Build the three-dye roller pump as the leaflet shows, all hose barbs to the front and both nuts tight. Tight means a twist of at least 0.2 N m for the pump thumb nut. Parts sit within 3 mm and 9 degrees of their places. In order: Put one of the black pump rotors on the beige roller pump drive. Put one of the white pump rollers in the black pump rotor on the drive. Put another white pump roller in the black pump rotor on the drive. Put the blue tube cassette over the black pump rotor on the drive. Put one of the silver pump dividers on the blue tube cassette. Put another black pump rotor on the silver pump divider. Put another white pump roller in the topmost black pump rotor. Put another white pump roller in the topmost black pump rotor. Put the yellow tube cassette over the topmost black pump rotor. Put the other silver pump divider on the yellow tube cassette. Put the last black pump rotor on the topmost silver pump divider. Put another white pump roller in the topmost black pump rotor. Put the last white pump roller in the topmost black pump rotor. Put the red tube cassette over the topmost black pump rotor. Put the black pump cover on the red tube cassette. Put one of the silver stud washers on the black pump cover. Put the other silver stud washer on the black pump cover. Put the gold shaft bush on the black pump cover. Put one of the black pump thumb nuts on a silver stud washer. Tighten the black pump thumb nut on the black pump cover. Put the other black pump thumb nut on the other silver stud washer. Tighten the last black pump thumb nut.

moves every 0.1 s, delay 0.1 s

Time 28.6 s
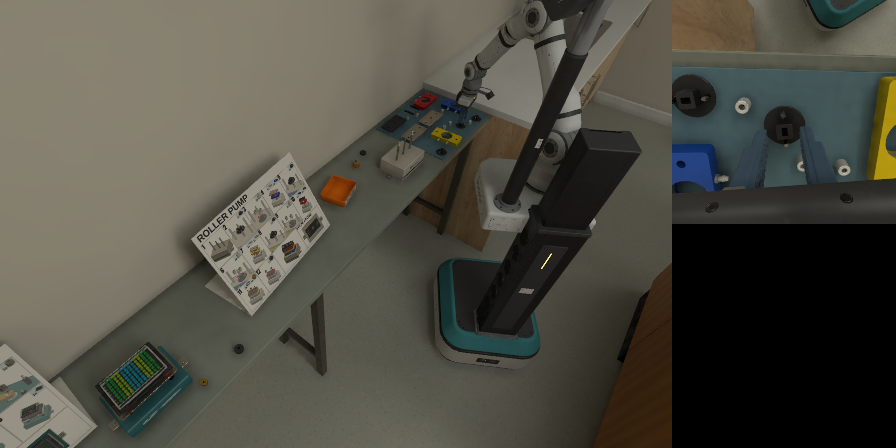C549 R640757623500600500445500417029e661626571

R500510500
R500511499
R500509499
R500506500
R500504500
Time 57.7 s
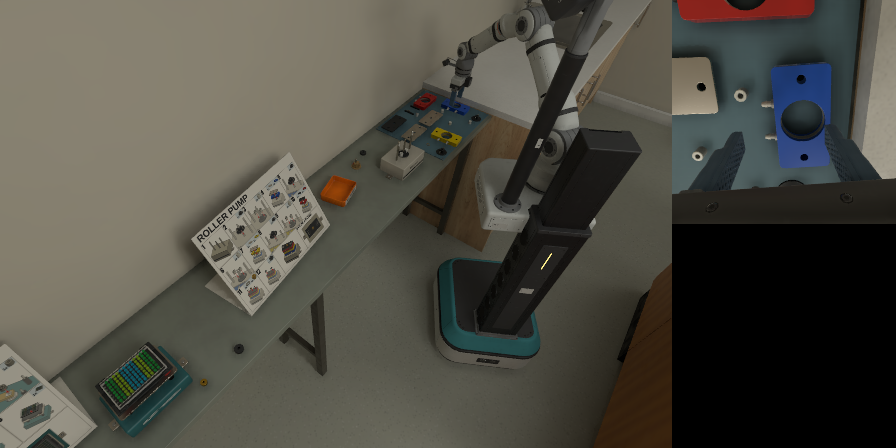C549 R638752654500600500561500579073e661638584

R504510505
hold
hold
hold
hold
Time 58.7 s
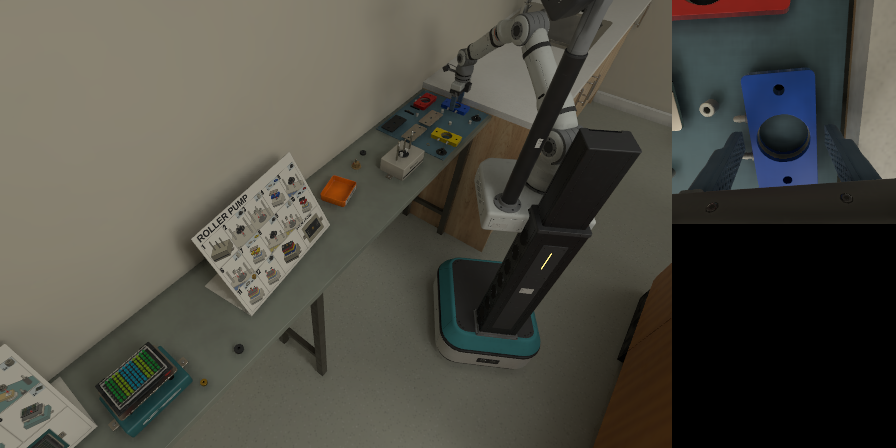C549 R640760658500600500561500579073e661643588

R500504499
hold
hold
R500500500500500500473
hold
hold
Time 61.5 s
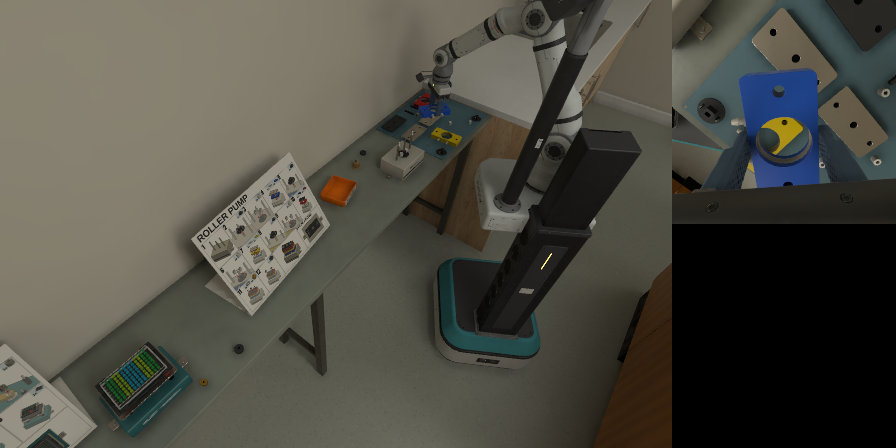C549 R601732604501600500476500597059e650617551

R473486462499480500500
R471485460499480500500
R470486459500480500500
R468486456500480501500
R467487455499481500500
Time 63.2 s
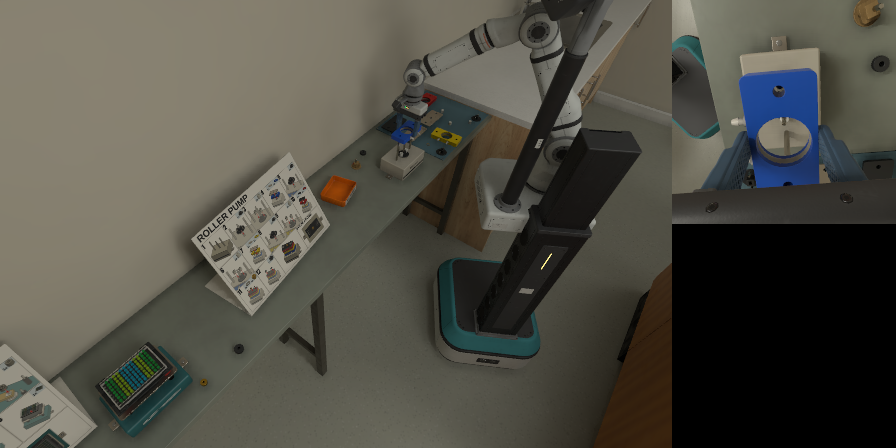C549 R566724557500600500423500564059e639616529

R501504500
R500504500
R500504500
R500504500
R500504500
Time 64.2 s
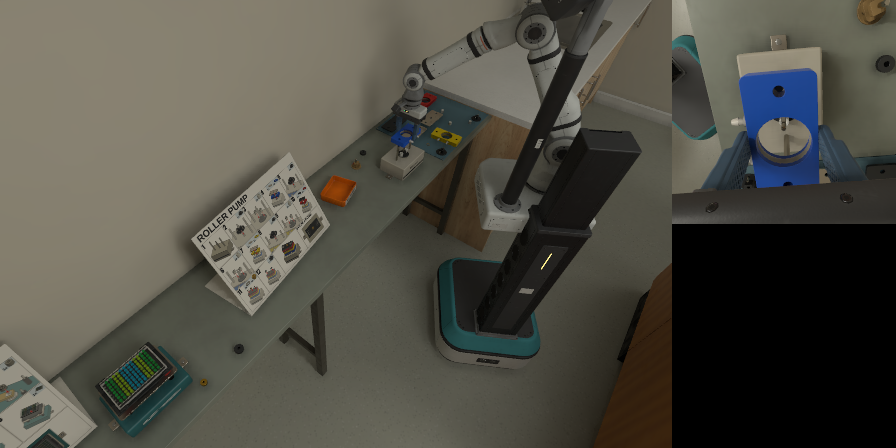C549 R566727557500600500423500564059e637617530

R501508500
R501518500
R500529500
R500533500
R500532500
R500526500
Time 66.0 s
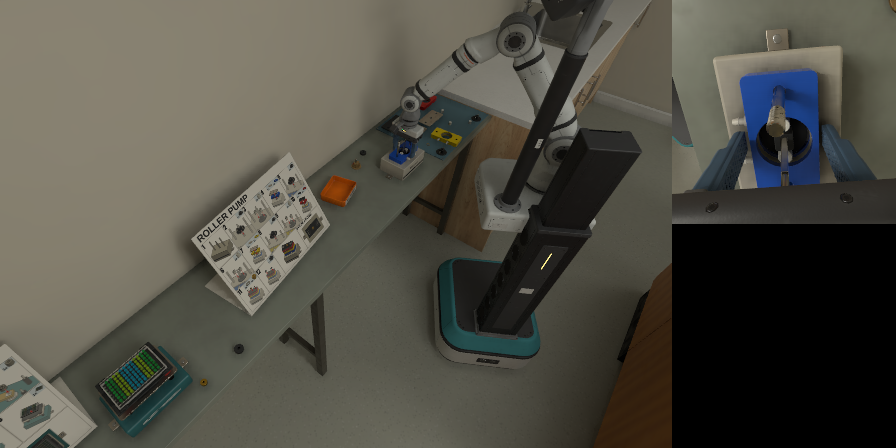C549 R567748557500600500423500564068e628624533

R500461500
R501454501500500500504
R504454510
R508461521
R513478536
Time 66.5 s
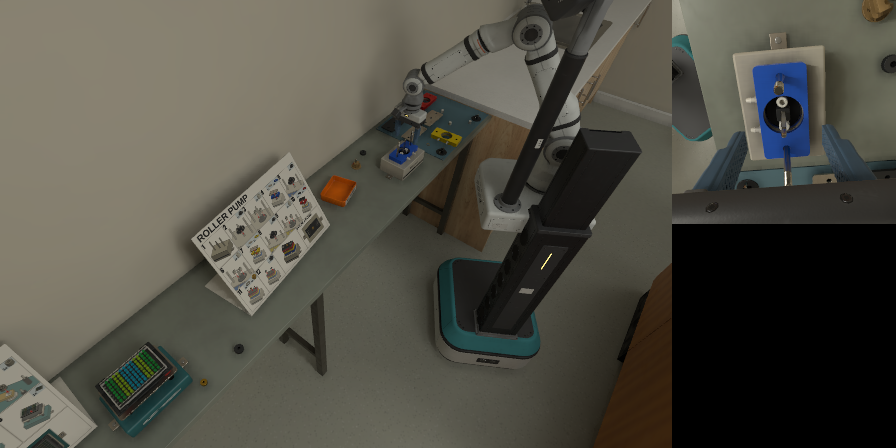C549 R567730559500600500423500564069e637617530

R516495545
R518508550
R518514549
R518520547
R517524545
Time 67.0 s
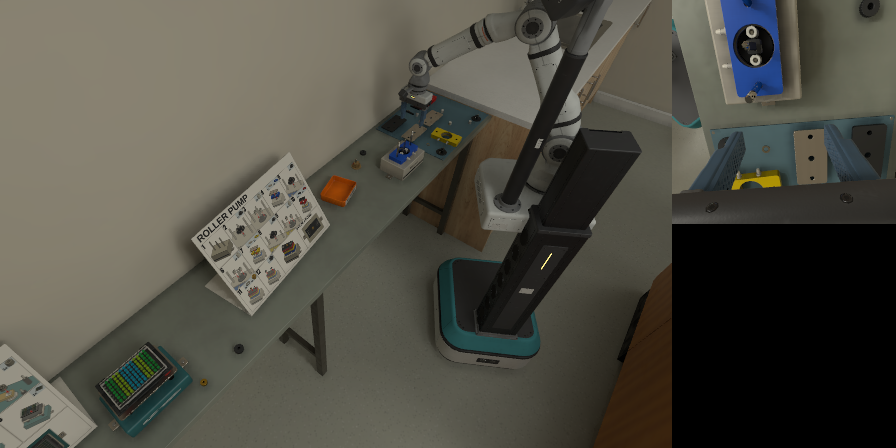C549 R575727580500600499423500564072e641617539

R516528543
R515531541
R514534535
R511535529
R508533520
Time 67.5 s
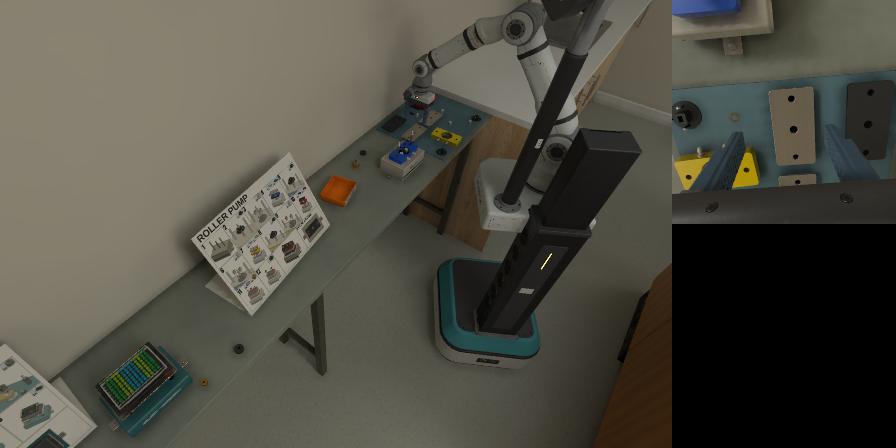C549 R583741601500600499423500564072e637626553

R506530512
R503524507
R501519503
R500510501
hold
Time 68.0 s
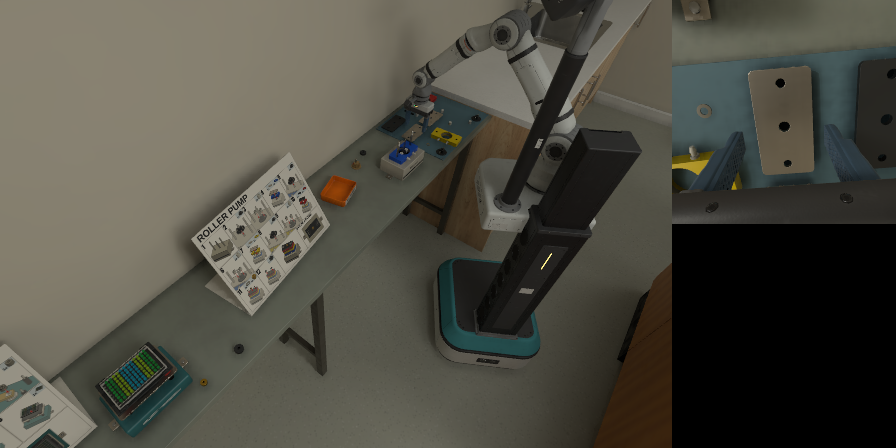C549 R586755608500600500423500564072e634633561

hold
hold
hold
R500504500
R500509500
R500511500
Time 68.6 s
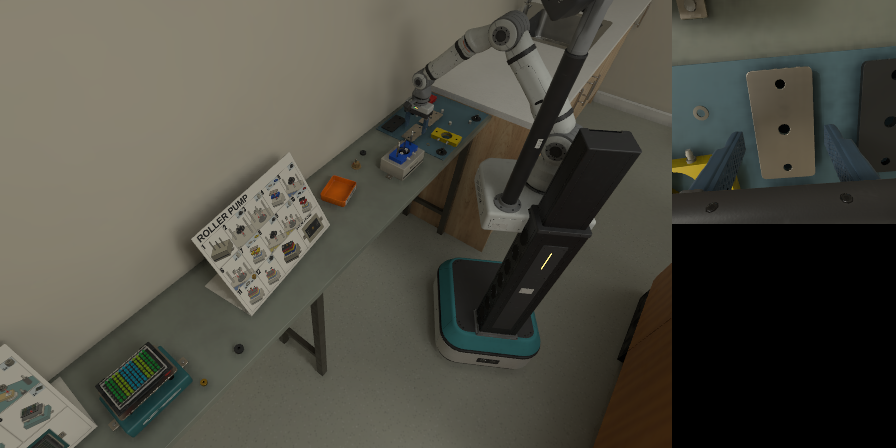C549 R586757608500600500423500564072e633634562

R500509500
R500507499
R500505499
hold
R500500500
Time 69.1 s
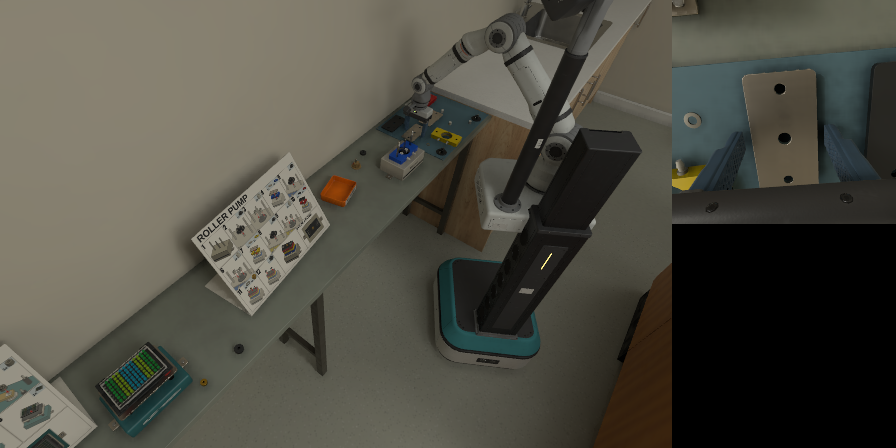C549 R586761608500600500423500564072e632636563

R500499500500500500474
hold
hold
hold
hold
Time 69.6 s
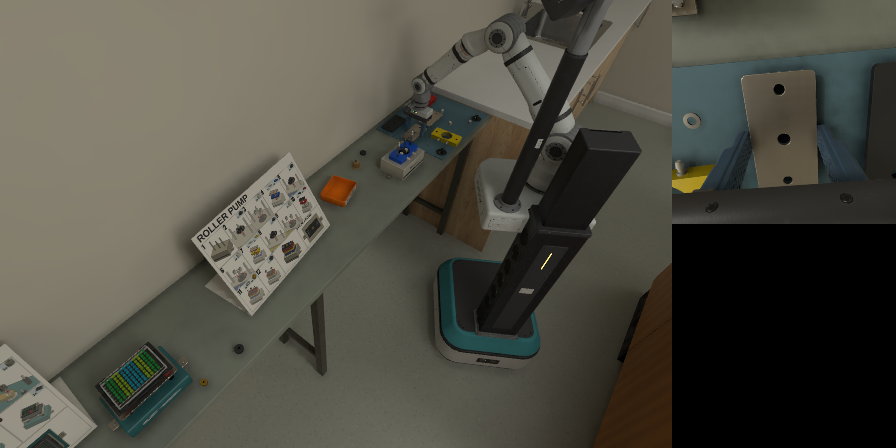C549 R586761608500600500423500564060e632636563

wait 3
R500487500
R499472498
R497457493
R495451486
R491449477
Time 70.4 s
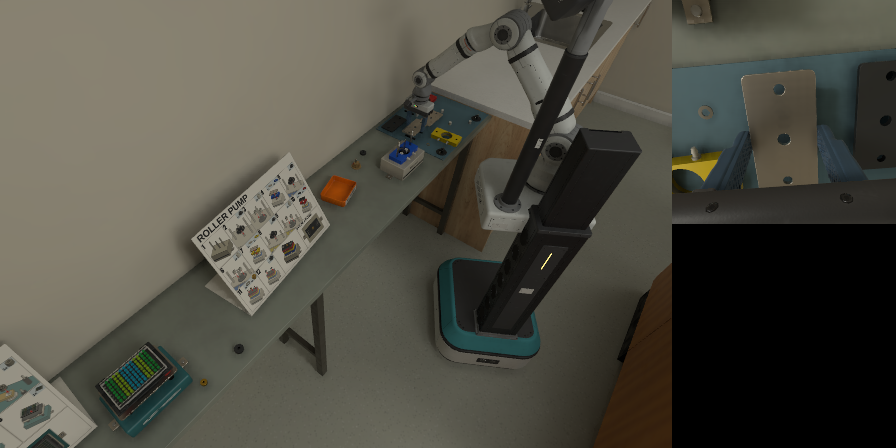C549 R585752607500600500423500564060e635631559

R489452469
R486459460
R483465455
R481472451
R481478449
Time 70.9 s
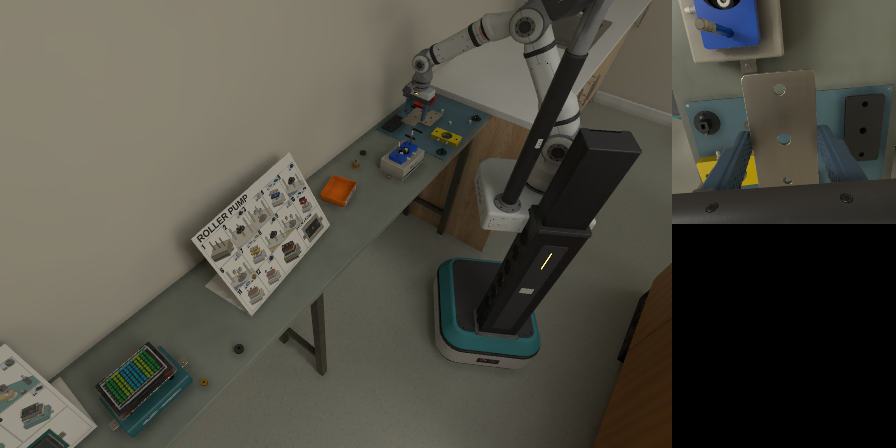C549 R579729590500600500423500564060e641619544

R481485448
R481490450
R483497456
R486502463
R491507474
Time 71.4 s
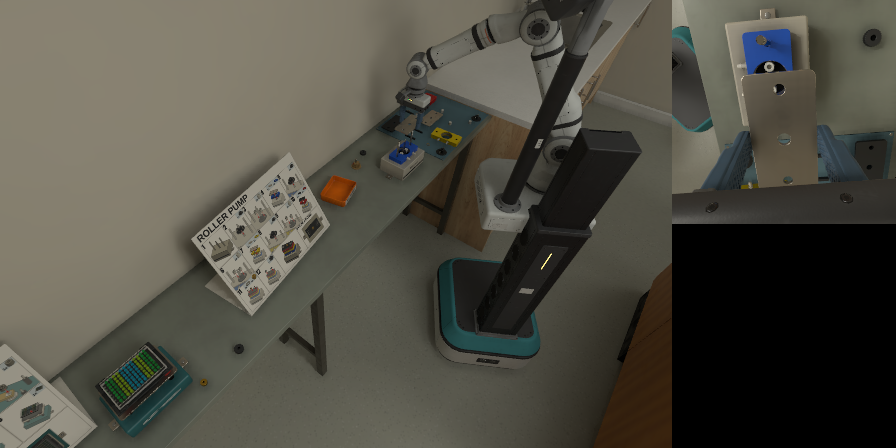C549 R569722565500600500423500564060e641615532

R494509483500500500500
R497506492
hold
hold
hold
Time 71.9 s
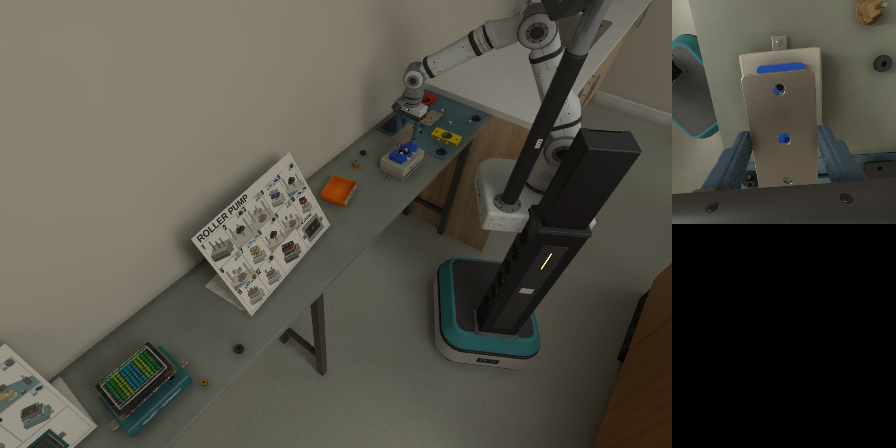C549 R566725557500600500423500564060e638616529

R500501500
R500503500
R500504500
R500505500
R501505500
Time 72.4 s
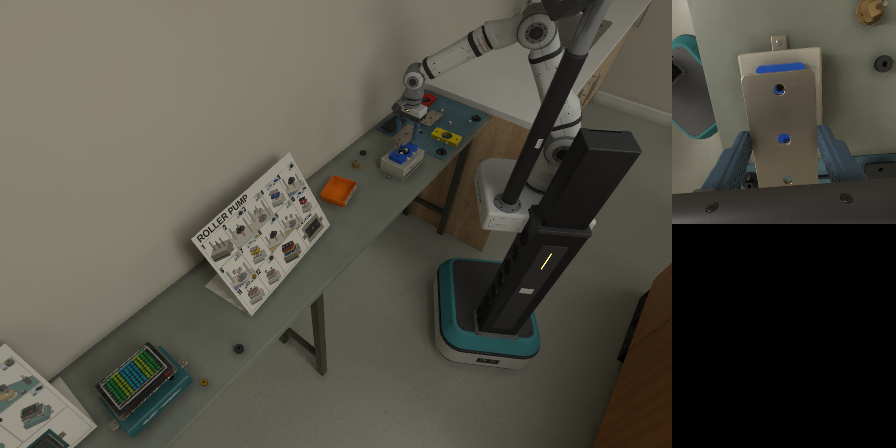C549 R566726557500600500423500564060e638616529

R501505500
R500504500
R500504500
R500503500
hold
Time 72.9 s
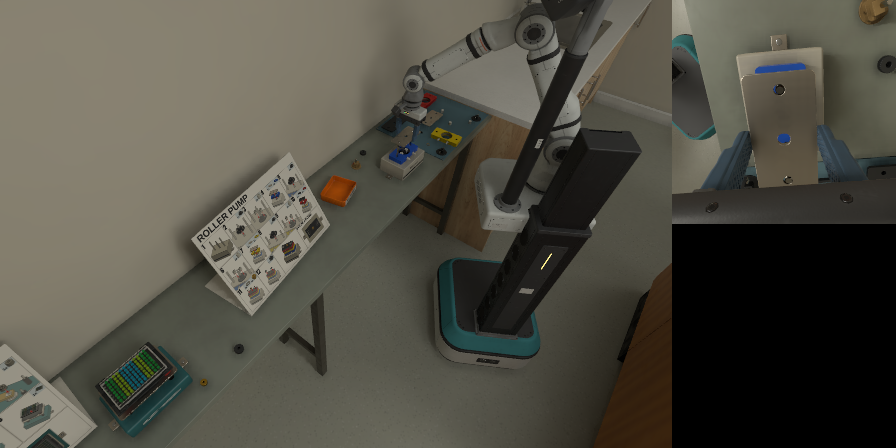C549 R566729557500600500423500564060e637617530

hold
hold
R500507500
R500515500
R500520500
R500520500
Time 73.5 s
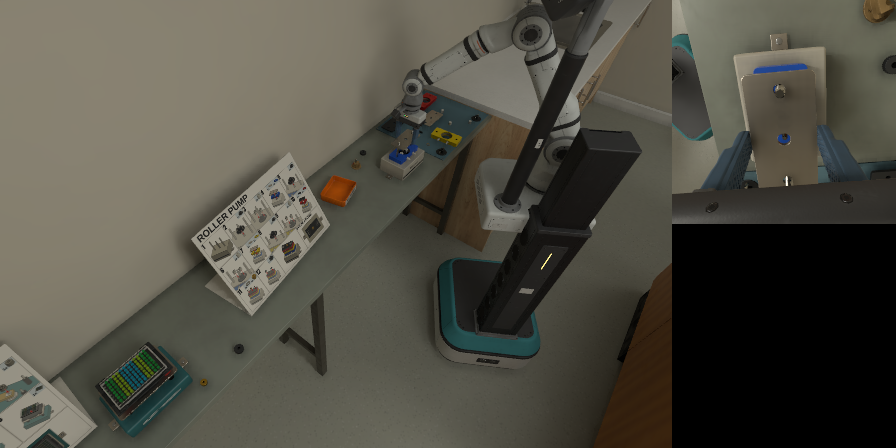C549 R566733557500600500423500564060e635618530

R501520500
R500520500
R500517500
R500513500
R500508500
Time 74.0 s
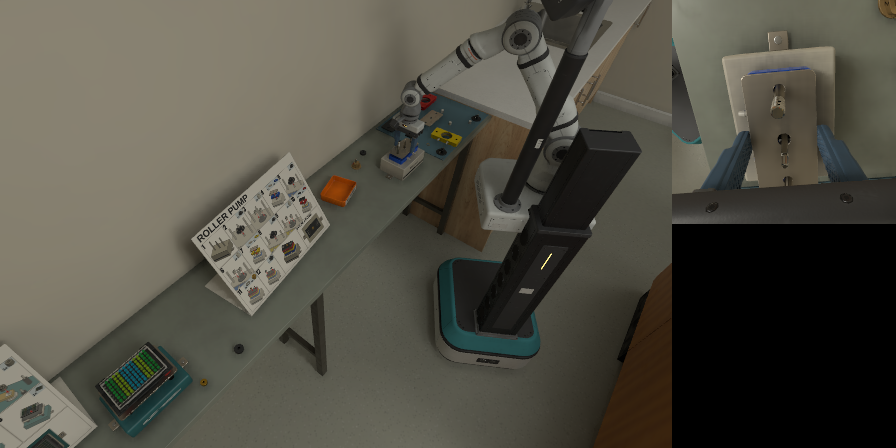C549 R566743557500600500423500564060e630622532

R501506500500500500515
R500503500500500500508
hold
hold
hold
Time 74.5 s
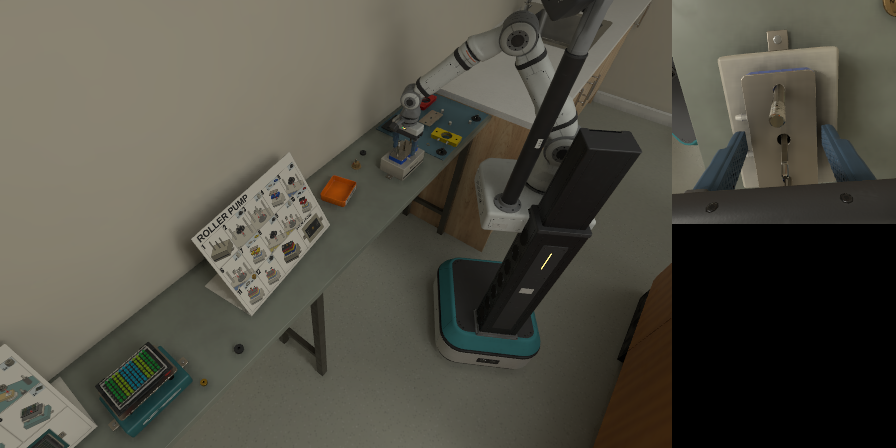C549 R566745557500600500423500564068e629623533

hold
R500488500
R500474500500500500461
R501460500
R504455501
R517460508
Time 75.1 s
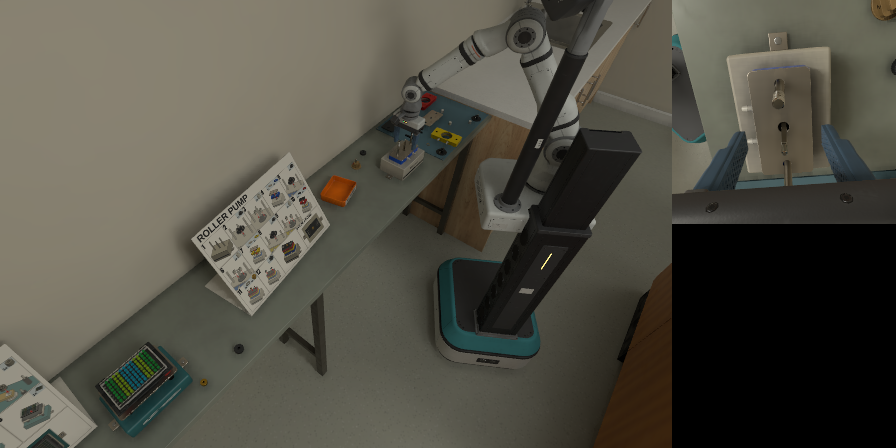C549 R567736557500600500423500564067e633619531

R532473515
R544491521
R547506522
R547517522
R546523521
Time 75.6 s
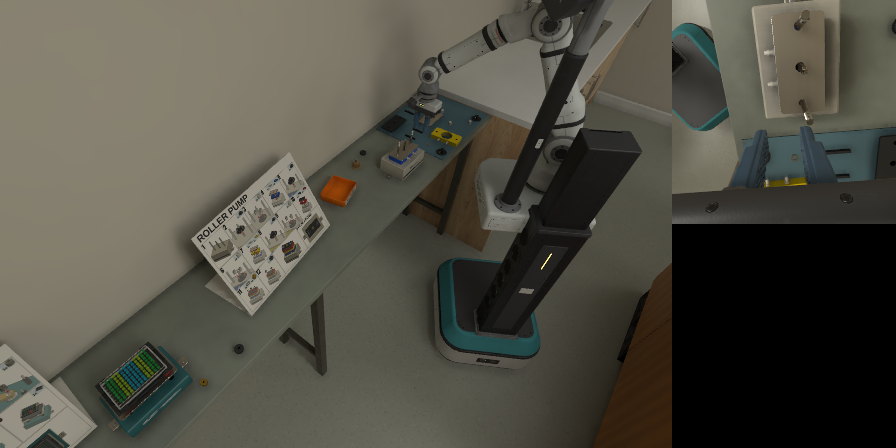C549 R583726565500600500423500564029e648612530

R544528520
R540532519
R534536516
R529538513
R521536509
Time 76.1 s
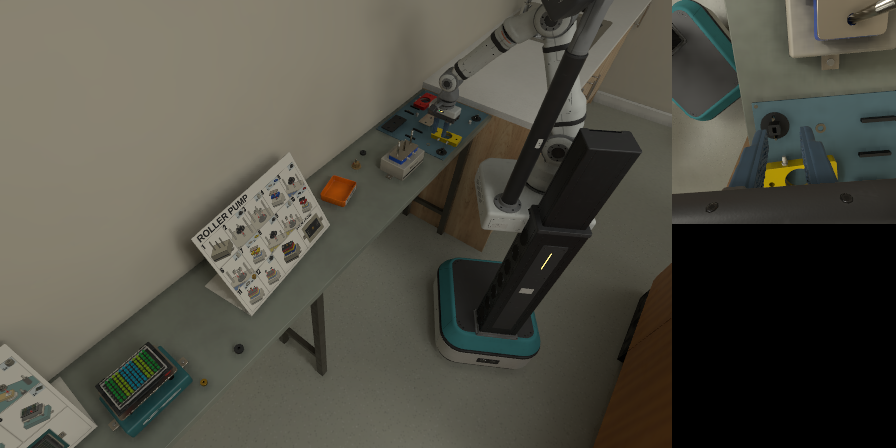C549 R604740574500600500423500564029e651612537

R513532506
R507526503
R503519501
R501510500
hold
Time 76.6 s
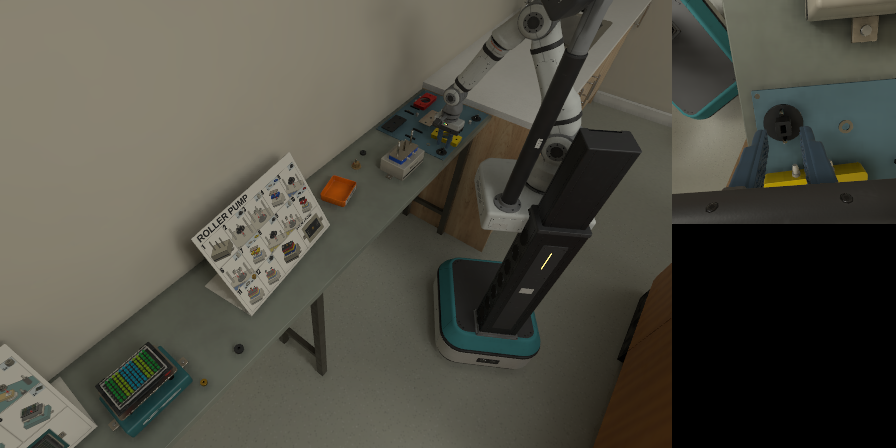C549 R610756577500600500423500564029e646617546

R500500500
hold
R500501500
R501505500500498500500
R501510500500497500500
R501511500
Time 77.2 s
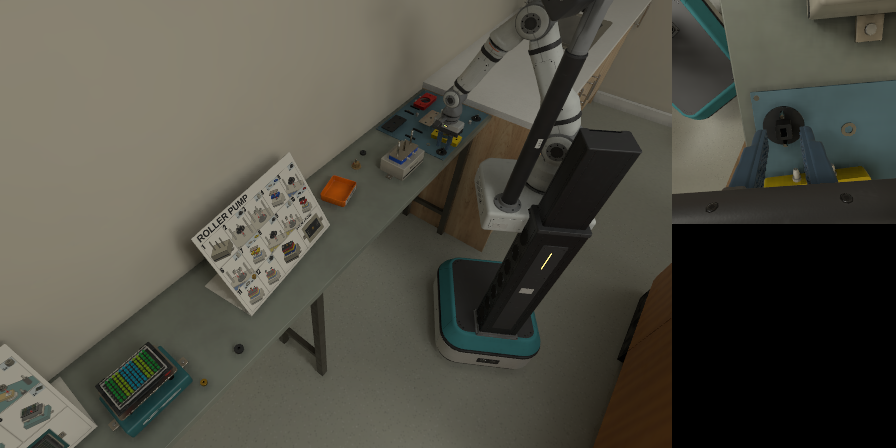C549 R610757577500600500423500564029e645618547

R500510500
R500506500
R500504500
R500502500
hold
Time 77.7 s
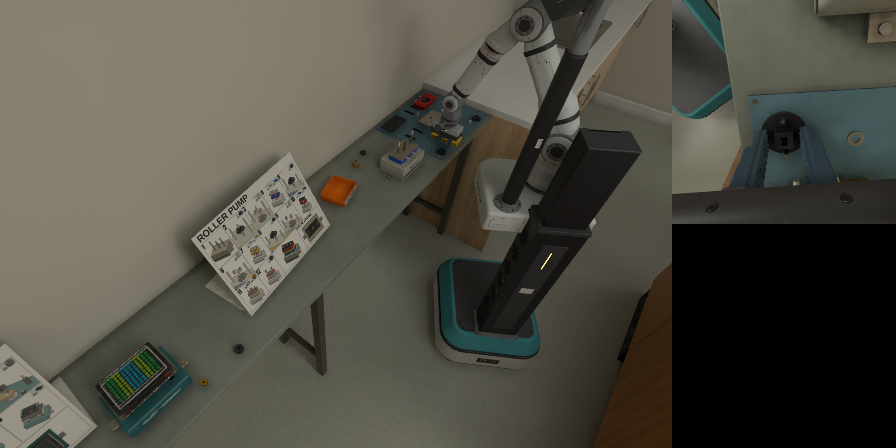C549 R610762577500600500422500562029e642621549

hold
R500500500500500500478
hold
hold
hold
hold
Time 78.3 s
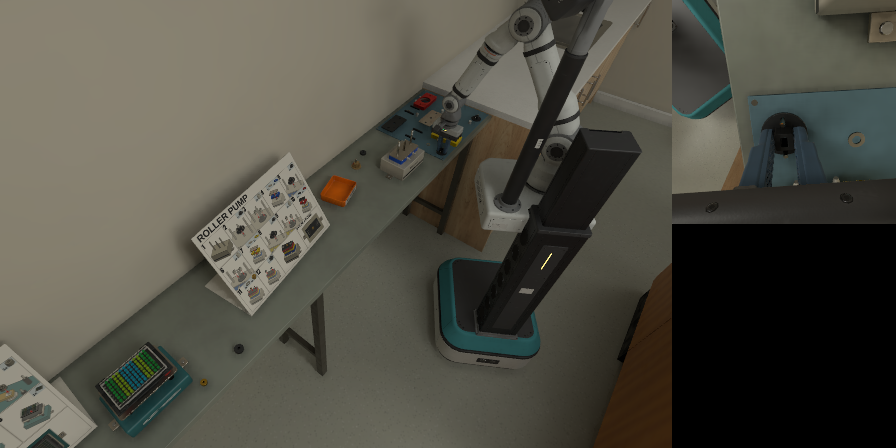C549 R610762577500600500422500562016e642621549

hold
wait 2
R499488499
R498474499
R492461496
R485455493
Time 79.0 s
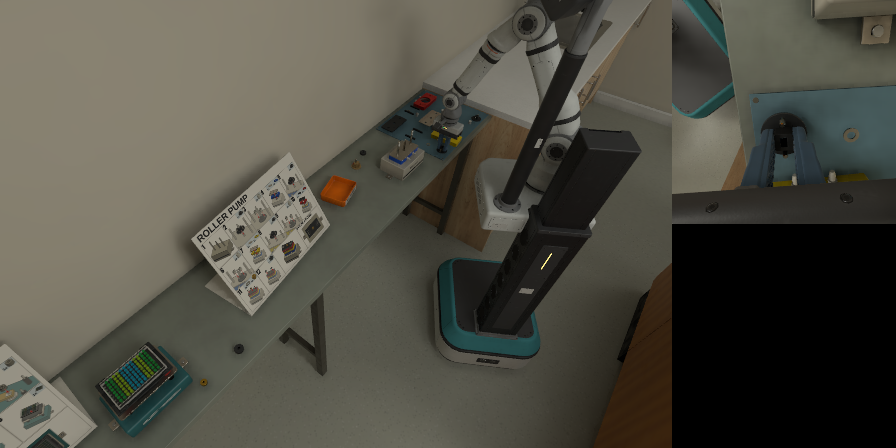C549 R610757577500600500422500562016e644618547

R476453489500501500500
R470455486
R465459484
R462462483499501500500
R459466481
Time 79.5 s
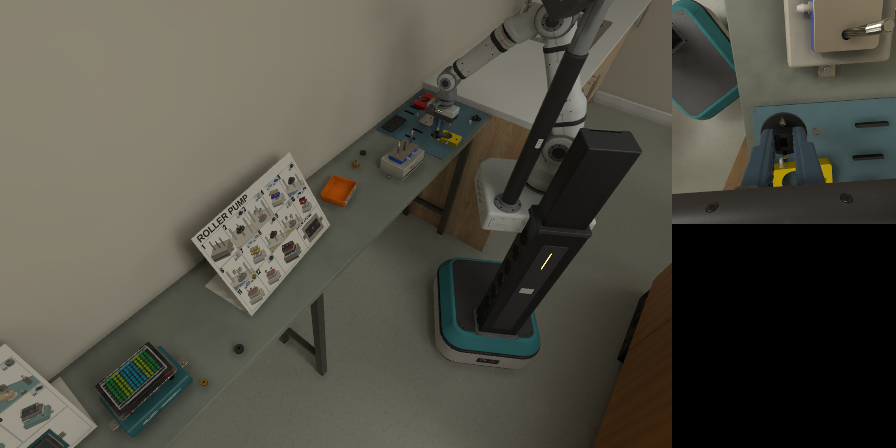C549 R598735571500600501422500563016e652611534

R457470480
R456476480
R457482481500501500500
R462491483
R468500485
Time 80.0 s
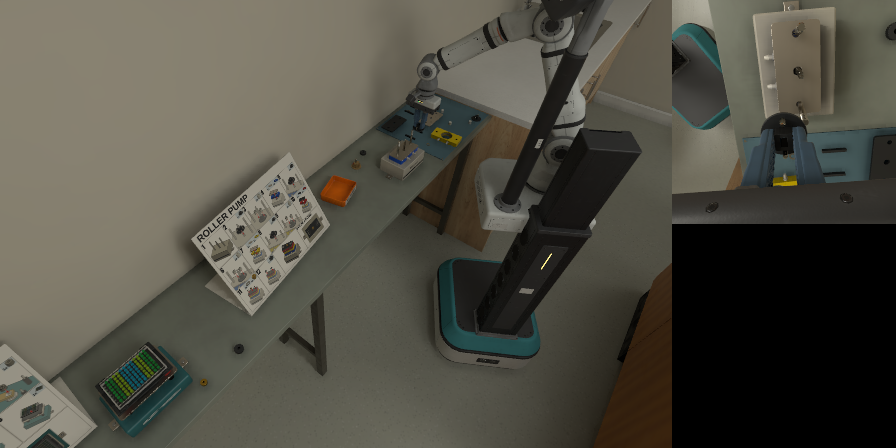C549 R576720562501600500423500564016e647612529

R480509490
R489513495
R496509499
hold
hold
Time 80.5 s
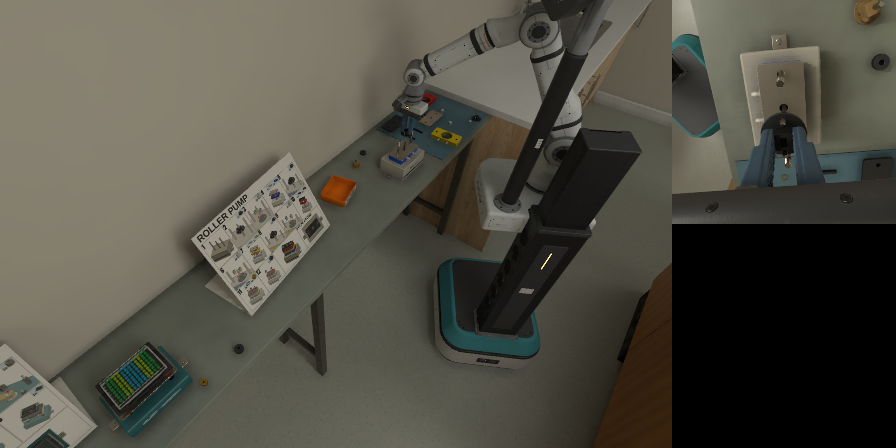C549 R567723557500600500423500564016e639616529

hold
R500505500
R500509500
R500512500
R500510500
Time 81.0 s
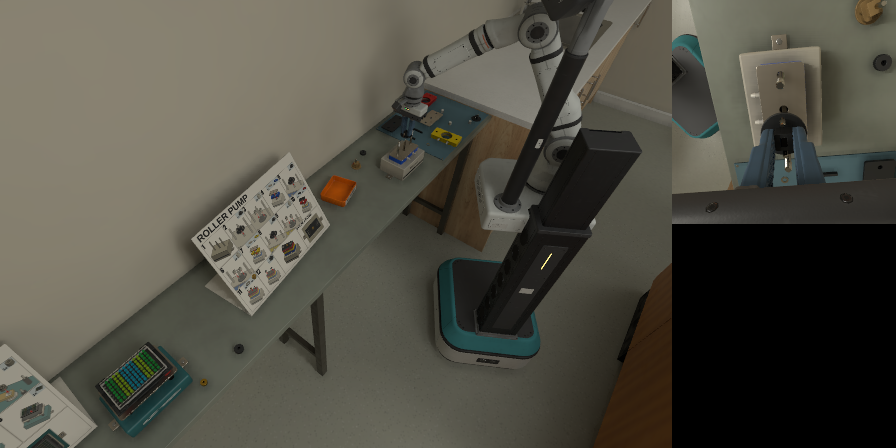C549 R567725557500600500423500564016e638616529

R501509500
R501509500
R500509500
R500508500
R500506500
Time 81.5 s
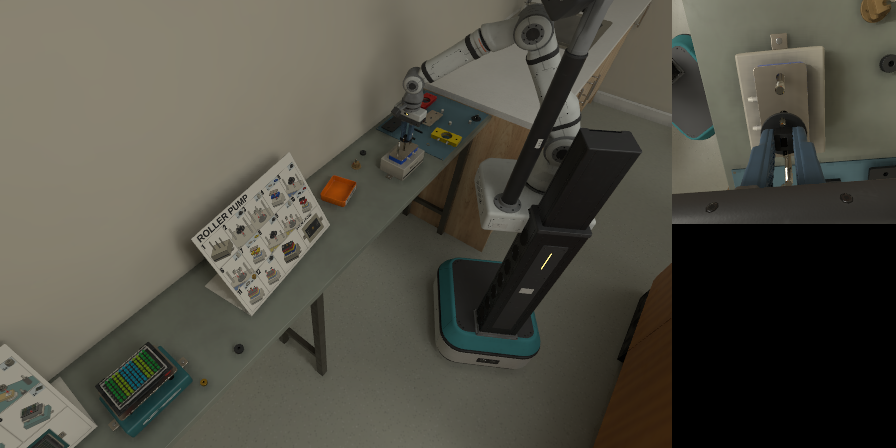C549 R567730557500600500423500564016e636617530

R500505500
R500506500
R500506500
hold
hold
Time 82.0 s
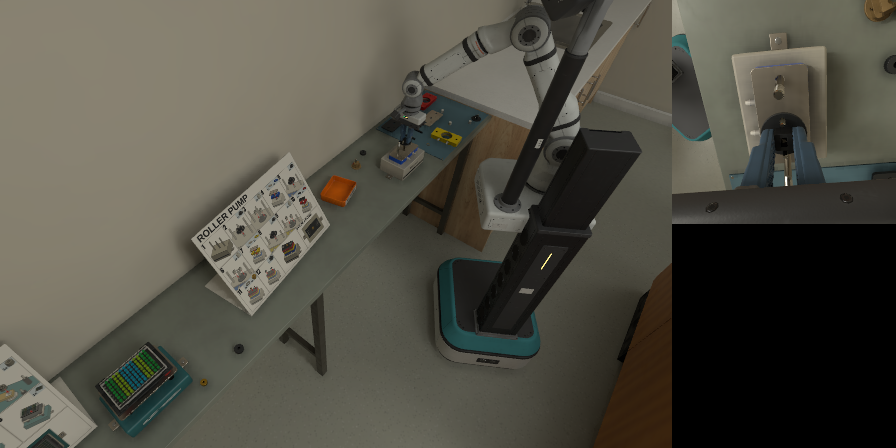C549 R567734557500600500423500564016e635619531

hold
R500505500
R500510500
R501513500
R501512500
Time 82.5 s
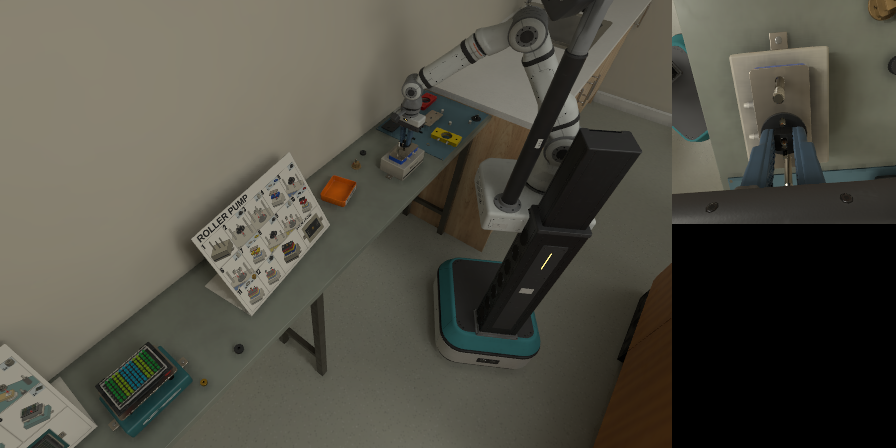C549 R567736557500600500423500564016e633619531

R501511500
R500511500
R500509499
R500506499500500500514
R500502500500500500507
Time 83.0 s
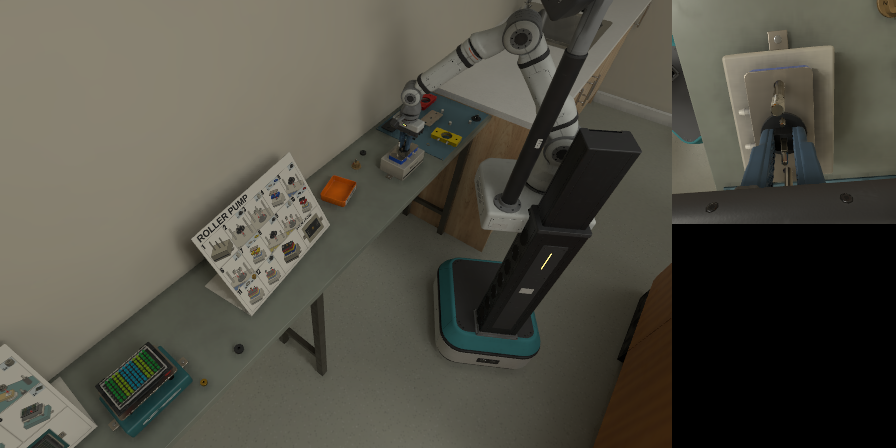C549 R567742557500600500423500564016e631621532

R501501500
hold
hold
hold
hold
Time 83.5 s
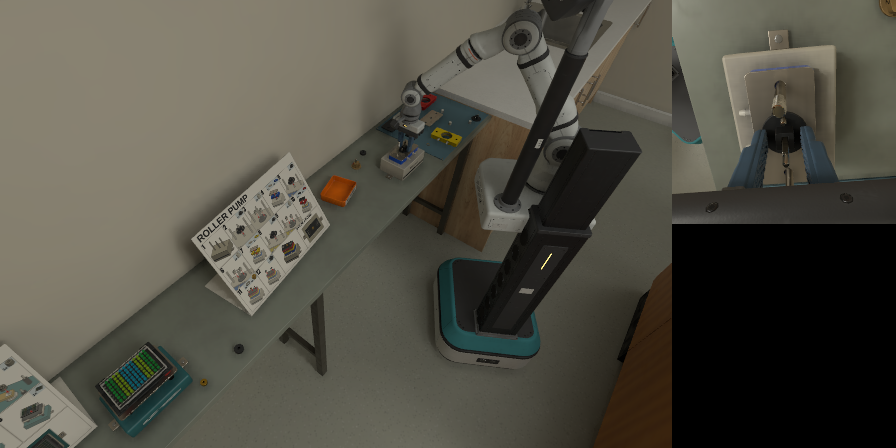C549 R567742557500600500423500564030e630622532

hold
hold
R500488500
R500475500
R502462502
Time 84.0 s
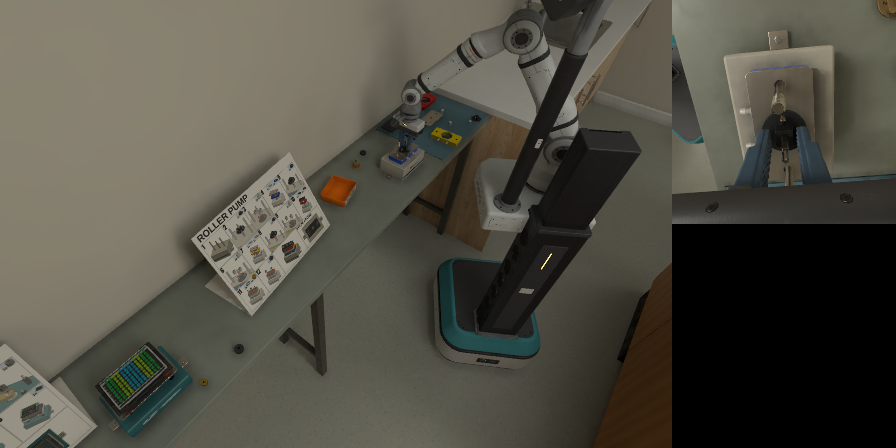C549 R567739557500600500423500564023e631621532

R506459507
R517469520
R528486533
R535500540
R536507541
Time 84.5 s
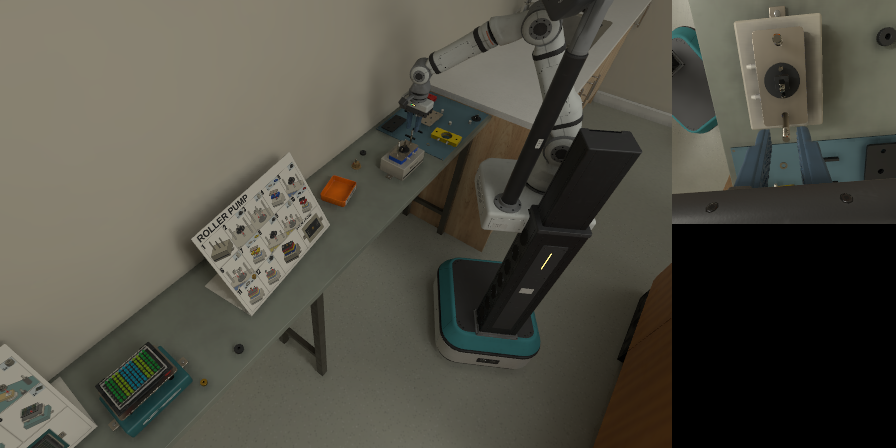C549 R575726567500600500423500564023e642615532

R536511540
R536514540
R536516540
R535516540
R535517539
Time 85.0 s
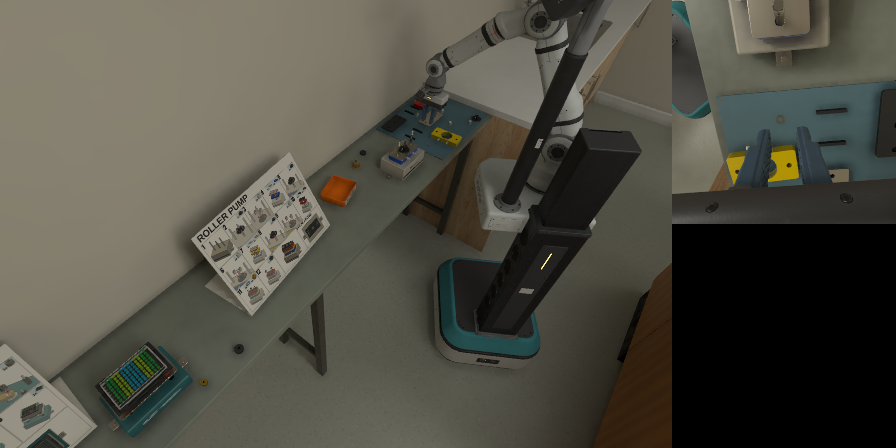C549 R593732587500600500423500564023e648615541

R535518539
R535519539
R534519539
R534520538
R533521537
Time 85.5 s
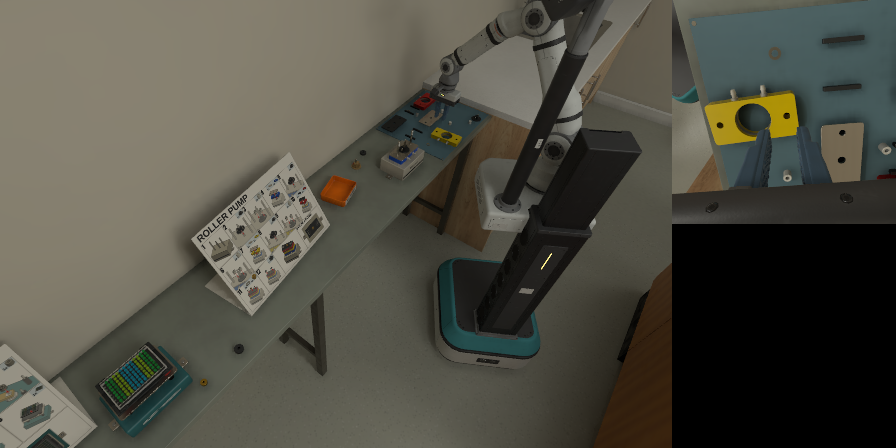C549 R611742607500600500423500564023e651618553

R532522535
R529521533
R525519528
R520517522
R514515515
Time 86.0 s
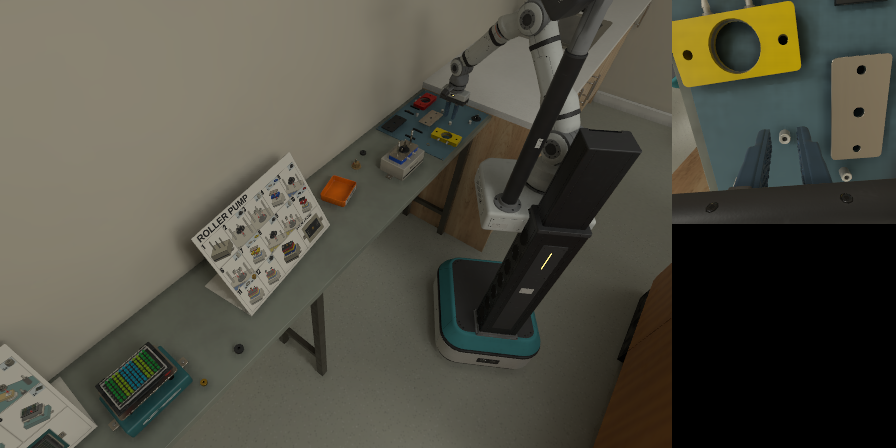C549 R626752623500600500423500564023e655625567

R509513510
R504508505
hold
hold
hold
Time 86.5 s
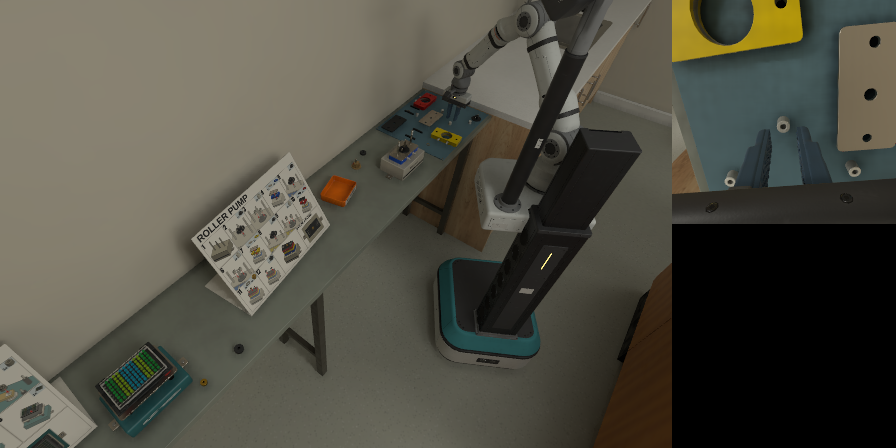C549 R629757627500600500423500564023e656629572

R500505500
R501511500
R501513500
R500510500
R500507499
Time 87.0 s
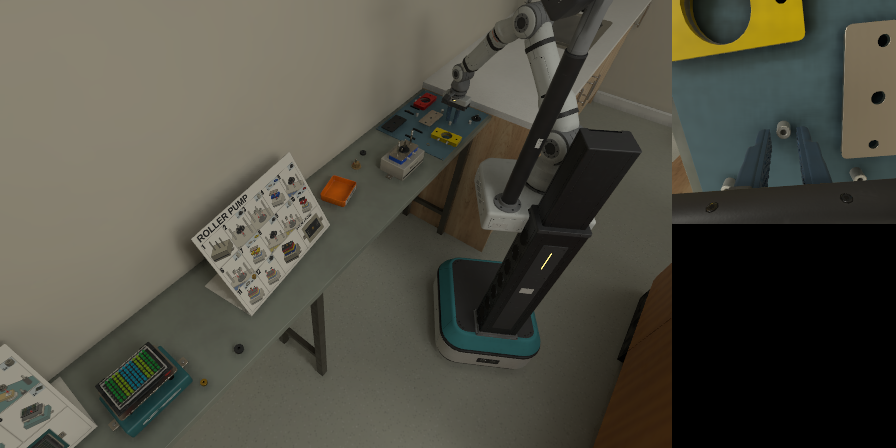C549 R629760627500600500423500564023e655630573

R500504500
R500502500
hold
R500500500500500500477
R500499500
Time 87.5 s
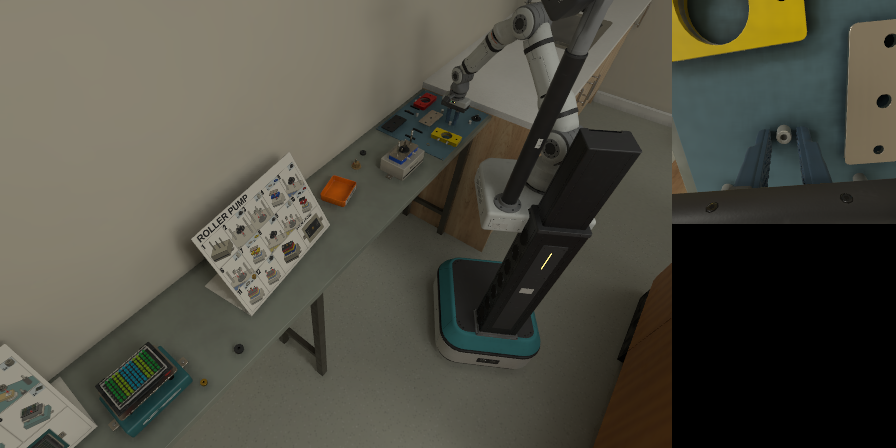C549 R629762627500600500423500564023e654632575

hold
hold
hold
hold
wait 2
R496489496
